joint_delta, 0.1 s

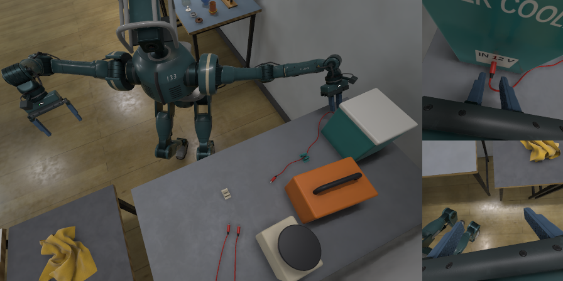R joints 146 73 -108 109 -62 93 1, 393 -309 1096, 33 27 -91, 64 -77 0, 110. L joints -50 51 103 70 -109 89 -37, 85 810 905, 53 31 -78, 50 -86 0, 26. Torso joints 270. Base. Camera 761 347 1745, -47 -11 -88, -12 99 -6

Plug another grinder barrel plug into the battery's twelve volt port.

L504491492529508508508500 B500500500
